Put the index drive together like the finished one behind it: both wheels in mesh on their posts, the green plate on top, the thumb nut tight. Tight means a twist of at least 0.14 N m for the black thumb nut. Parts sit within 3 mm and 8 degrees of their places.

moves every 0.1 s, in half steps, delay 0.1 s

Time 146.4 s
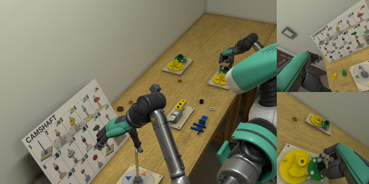C535 R605749657500600501430499571001t502535624i526560625m506544570r490540563l479540557e673746590 L478688450500600500595500469096t515512623i521394624m504394625r487393622l472396602e532699391

R502500499t512503499i493495498
Rt514504499i494495498
Rt515505499i494494498
hold
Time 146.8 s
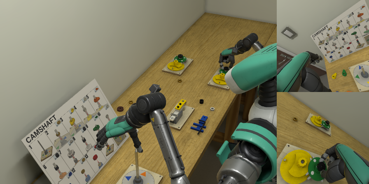C535 R605749657499600501430499571007t504531623i519563625m506544570r490540563l479540557e673746590 L478688450500600500595500469096t515512623i521394624m504394625r487393622l472396602e532699391

Rt510496501i495503500
Rt509494501i497505500
Rt506493501i499505500
Rt499497500i504503500
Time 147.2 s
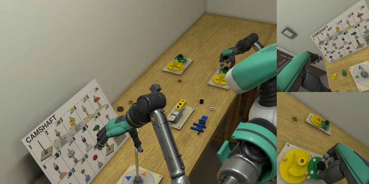C535 R605749657499600501430499571016t514525625i515568625m506544570r490540563l479540557e673746590 L478688451500600500595500468096t515512623i521394624m504394625r487393622l472396602e532699391

Rt490501500i510500500
Rt485505500i514495500
Rt486508500i513493500
Rt494508500i506492499
